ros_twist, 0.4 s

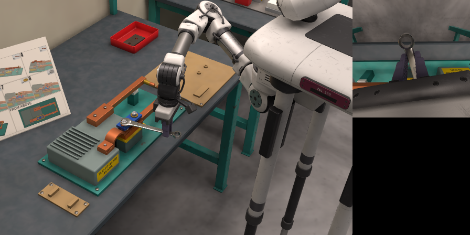R 434 267 987, 0 0 -100, -39 92 0, 16. Base. Camera -383 1175 2044, 51 -59 -63, -73 -68 5

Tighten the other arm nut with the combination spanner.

twist: {linear: {x: -0.026, y: 0.103, z: 0.002}, angular: {x: -0.01, y: 0.00, z: -0.73}}
gripper: {position: 0.011}
cmd_vel: {linear: {x: 0.000, y: 0.000}, angular: {z: 0.000}}
